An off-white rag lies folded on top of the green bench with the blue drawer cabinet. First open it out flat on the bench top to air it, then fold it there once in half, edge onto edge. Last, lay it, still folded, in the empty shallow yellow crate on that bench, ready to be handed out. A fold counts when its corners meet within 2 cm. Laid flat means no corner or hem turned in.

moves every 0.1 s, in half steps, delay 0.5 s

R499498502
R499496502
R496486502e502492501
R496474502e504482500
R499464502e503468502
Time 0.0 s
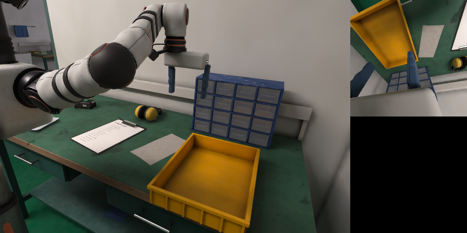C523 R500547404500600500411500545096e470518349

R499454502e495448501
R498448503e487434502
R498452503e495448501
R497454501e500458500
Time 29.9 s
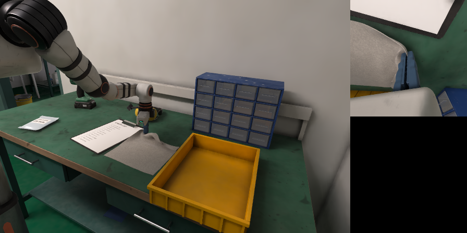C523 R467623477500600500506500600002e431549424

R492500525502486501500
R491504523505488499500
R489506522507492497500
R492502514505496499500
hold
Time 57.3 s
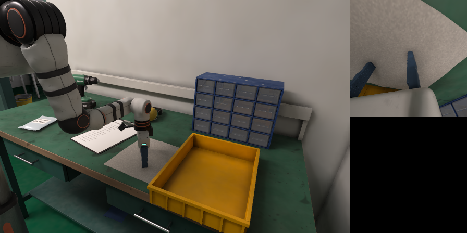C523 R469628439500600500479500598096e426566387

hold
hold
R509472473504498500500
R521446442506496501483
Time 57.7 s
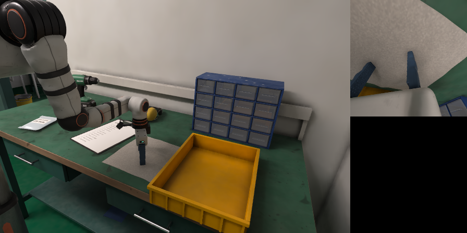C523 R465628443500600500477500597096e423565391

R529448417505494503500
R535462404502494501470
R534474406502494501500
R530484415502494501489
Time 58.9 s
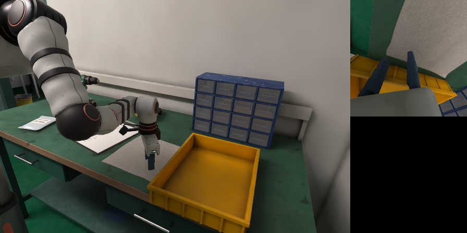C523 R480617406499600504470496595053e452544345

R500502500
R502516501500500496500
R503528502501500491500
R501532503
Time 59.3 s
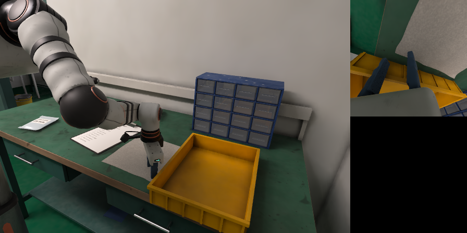C523 R481618402499600504469496595053e456537342

R499532502
R499526502
R499520502
R499510502
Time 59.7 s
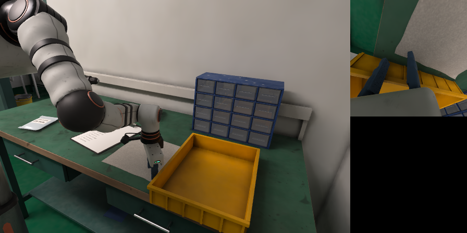C523 R482622402502600504469496595053e451543343

hold
hold
hold
R499504502
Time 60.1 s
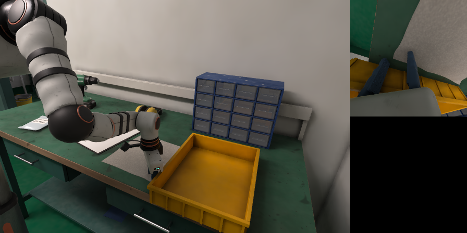C523 R482628402502600504469497595053e445549346

hold
hold
hold
hold
R499502502501500498483
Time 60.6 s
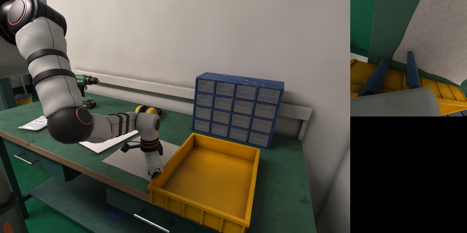C523 R482628402503600504469497595053e445549347

hold
hold
hold
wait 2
R497504501500500500482
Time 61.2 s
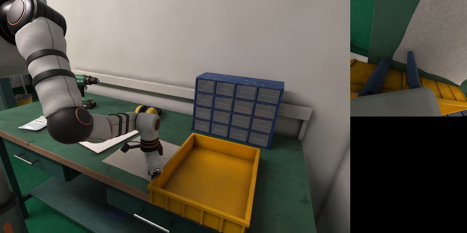C523 R482628402504600504469497595053e445550347

hold
hold
R500502500
R500502500499500502482
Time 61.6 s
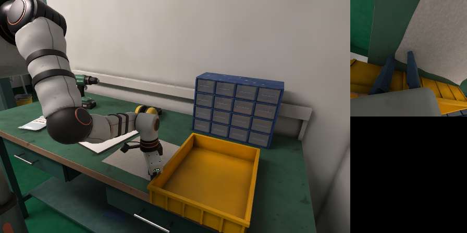C523 R482628402504600504469497595036e445549346

hold
R499504502500500500500
hold
hold
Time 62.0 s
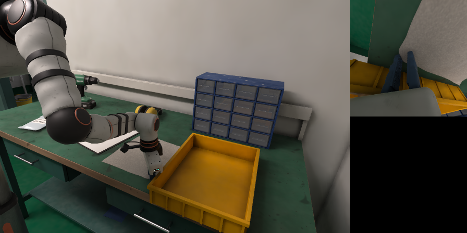C523 R482628402504600504469497595018e445549346

hold
R503480514500504500500
R507458527500508500500
R508444540499516502500
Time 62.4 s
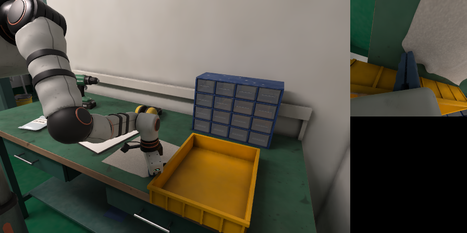C523 R482628402503600504468497595002e445549347

R509438550498526503500
R512436557497532505500
R515442563497534505500
R520454571498532503500
R527464575498530503500
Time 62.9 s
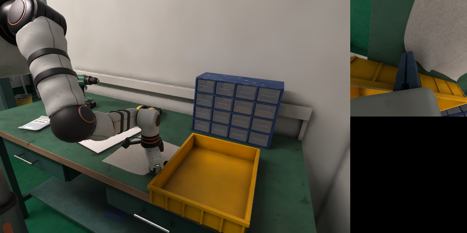C523 R484620407503600504475497597002e449548348

R536476576499522502500
R537486569498514499500
R523492542
hold
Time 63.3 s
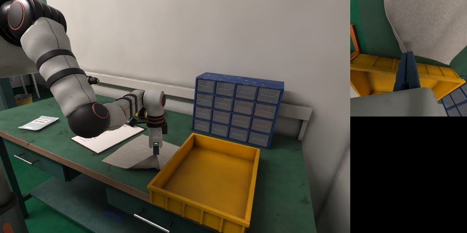C523 R487608420501600501500499600002e452553361

R498498499501500498500
hold
hold
R499500502
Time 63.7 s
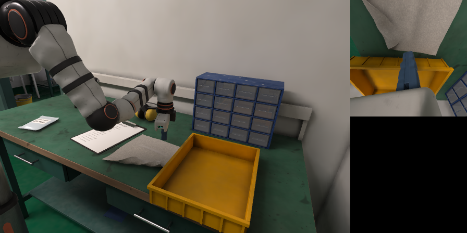C523 R494604433499600500511500599000e451557381

R493502496500482500500
R484502483500452500500
R478502475500432500500
R476504474500424500500
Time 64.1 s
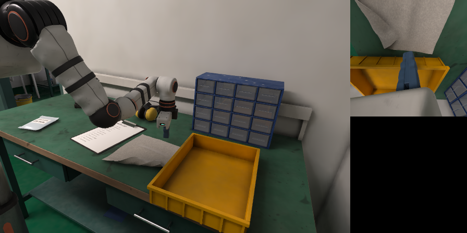C523 R494604433500600500512500599000e451557382

R479506478500424500510
R481506481500424500508
R483508482500424500515
R484508483500426500500
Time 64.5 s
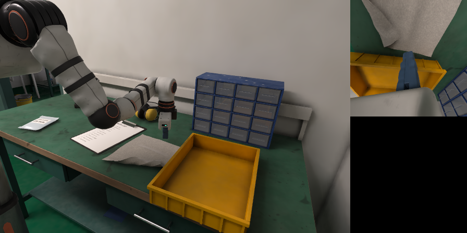C523 R493605431500600500487500599000e451557377

R484508483499426502519
R485510482499424502500
R486510484500424500513
R488510486502426501500
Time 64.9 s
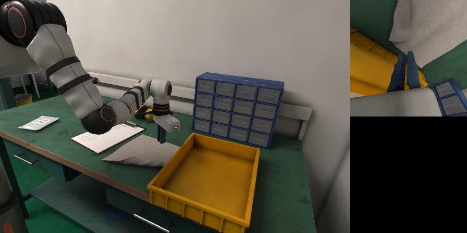C523 R488606426500600500434500575010e450557370

R486512484502426501511
R488512486500426500500
R488512488500424500505
R490514489502424501500
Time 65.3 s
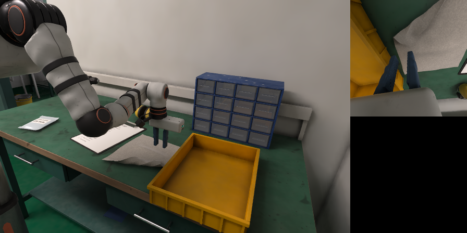C523 R485608422499600499404499526033e449556365

R492516490501426503500
R492518490499426502500
R493516496500442500500
R496506500502472501500
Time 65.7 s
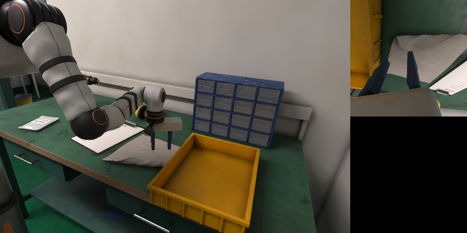C523 R483611419499600499405499469057e447556362

R499500502
hold
hold
R501524503499500497500
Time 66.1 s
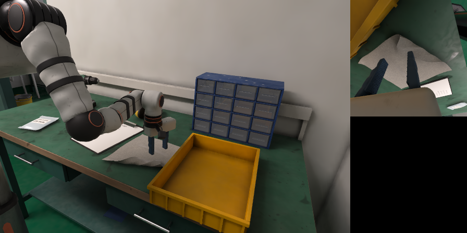C523 R481615417499600498436498423058e445557361

R501548503499498497500
R501548503
R499538502
R499528502501500498500
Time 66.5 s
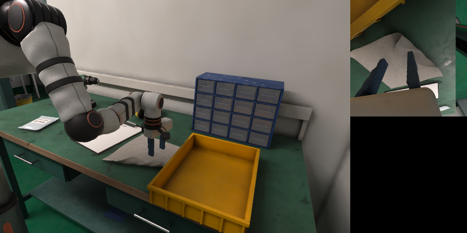C523 R481615417498600499442498419058e446556360

R497520501
R497510501
hold
hold
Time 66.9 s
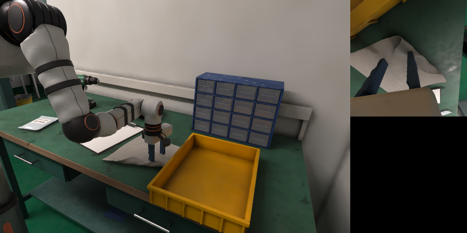C523 R482625417499600498443498418058e441560365

hold
R500502500
hold
hold
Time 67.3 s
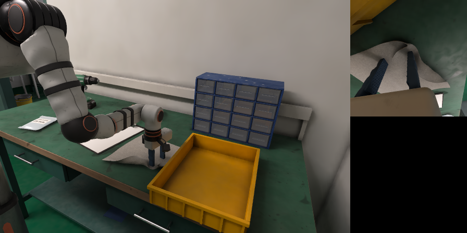C523 R482627417500600499443499418058e440561366

R497502501
hold
hold
R499502502500500500483
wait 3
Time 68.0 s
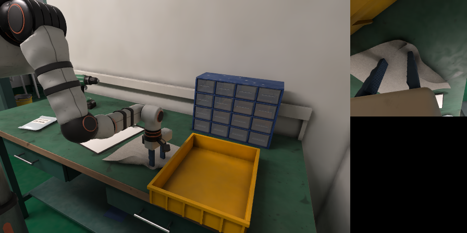C523 R482628417500600499443499418058e440561366

hold
hold
R497502501500500500480
hold
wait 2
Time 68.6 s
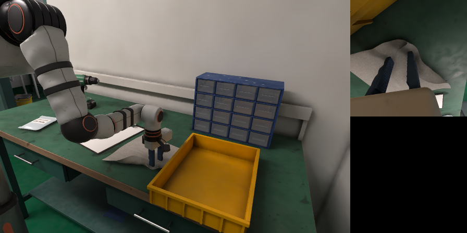C523 R482628417500600499443499418041e440561366

R498502499500500500479
hold
hold
R497504501499500502500
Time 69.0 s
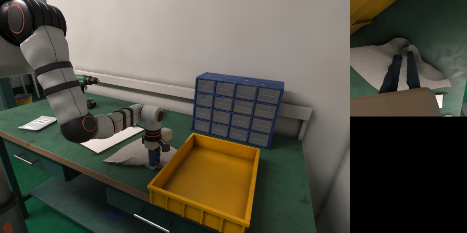C523 R482628417500600499443499418021e440561366

hold
hold
hold
hold
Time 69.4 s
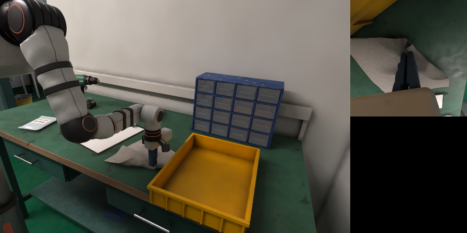C523 R482628417500600499443499418003e440561366

R499500502500500500500
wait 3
R497502501499500502510
R497504501497500501520
R500504500497500501500
R498502499499500502511
R498502499499500502500
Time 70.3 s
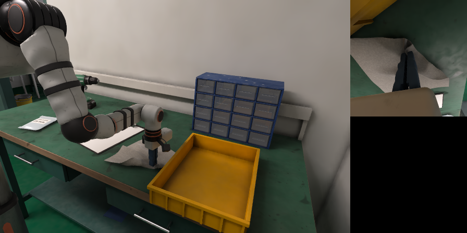C523 R482628417499600499443499418003e440561366

R500504500497500501511
hold
R497504501499500502510
hold
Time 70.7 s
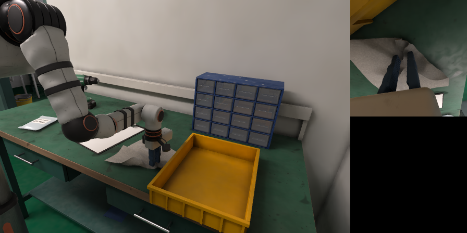C523 R482628417499600498443497418034e440561367

hold
hold
hold
hold
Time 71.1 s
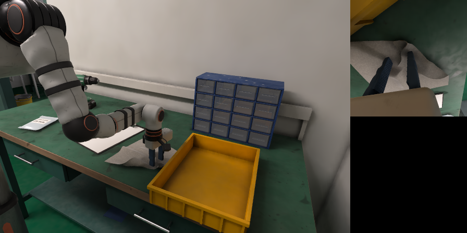C523 R482627417498600497443497418055e440561367

hold
R498506499500500500509
R498506499500496500500
R498506499497494501517
R497506501497492501500
R497506501499490502524
R497506501499490502500
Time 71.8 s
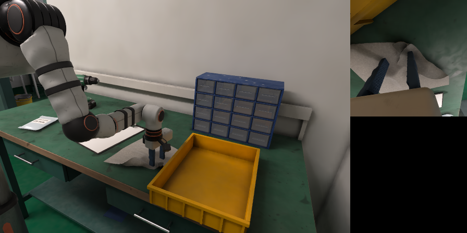C523 R482628417499600498443498418055e440561367

R498506499497490501532
R498506499497490501500
R497506501499492502500
hold
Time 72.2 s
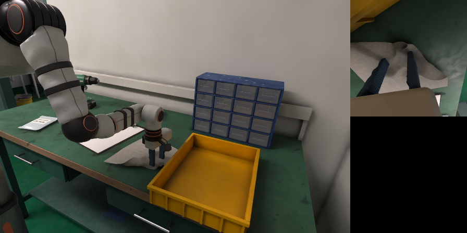C523 R482628417499600498448498415055e440561367

hold
hold
R497502498
R496484500
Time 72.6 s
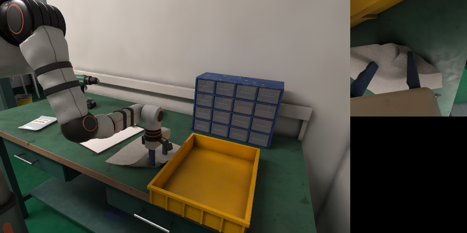C523 R482628417500600499454499411087e440561367

R492466505496500502463
R487460513
R483464516
R488478512500500500500
hold
